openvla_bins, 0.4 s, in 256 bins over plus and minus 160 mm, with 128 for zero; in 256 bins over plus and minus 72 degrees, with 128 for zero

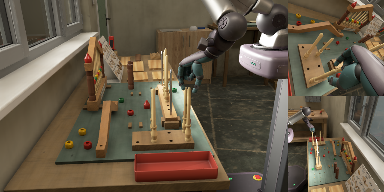R 149 -27 839, -1 92 39, -73 -27 63, 16, tips 15 25 124, 15 69 125, 6 43 74, -10 40 66, -22 39 59. Base. Camera 510, -3 -94 -35

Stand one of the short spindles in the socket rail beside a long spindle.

128 135 131 128 128 128 43 128 128 128 128 128 128 128 128 128 128 128 128 128 128 128 128 128 128
